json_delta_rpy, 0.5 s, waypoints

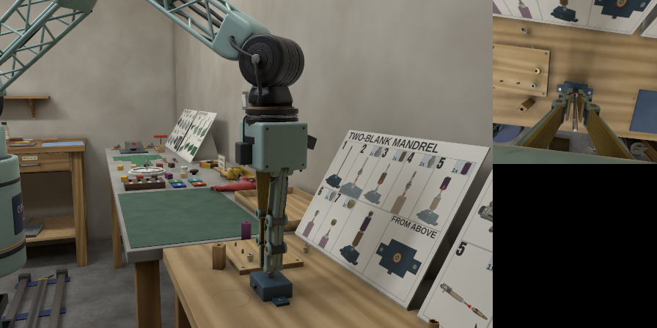R 668 -781 68, 0 0 -100, 0 -100 0, 13. Camera 394 -1458 346, 32 94 -15, 95 -32 0

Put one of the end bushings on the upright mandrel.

{"arm": {"position": {"x": -0.2, "y": 0.0, "z": -1.7}, "rotation": {"roll": 0.1, "pitch": 0.1, "yaw": 0.1}, "grip": 0.04}}
